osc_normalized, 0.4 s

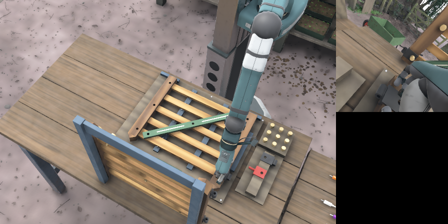R 286 -619 47, 12 2 -99, 16 -99 0, 31, tips 16 15 107, 16 79 108, 6 44 74. Base. Camera 464 -1181 1397, -34 41 -85, 77 64 0

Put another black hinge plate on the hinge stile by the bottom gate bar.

[0.213, 0.305, 0.081, 0.004, -0.096, -0.003, 0.36, 0.000, 0.000, 0.000, 0.000, 0.000, 0.000, 0.000, 0.000, 0.000, 0.000, 0.000, 0.000]
